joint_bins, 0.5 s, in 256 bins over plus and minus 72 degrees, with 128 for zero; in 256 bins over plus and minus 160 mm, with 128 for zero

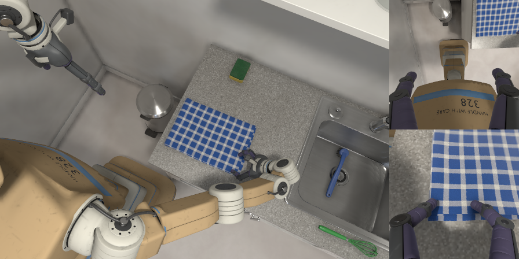R joints 45 34 56 13 -30 -94 -24, 377 -480 930, 0 58 -82, 100 0 -1, 57, tips 0 -37 146, 0 37 147. L joints 167 -14 -131 80 -8 82 -47, 284 -14 1414, 0 0 -100, 0 -100 0, 126, tips 0 75 146, 0 -74 147. Torso joints 680. Camera 142 -389 1956, 27 12 -96, 43 -90 1

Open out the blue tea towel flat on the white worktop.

128 128 127 128 132 129 125 116 128 128 128 128 128 128 128 128 128 128 128 128 128 255 128 128 128 128 128 128 128
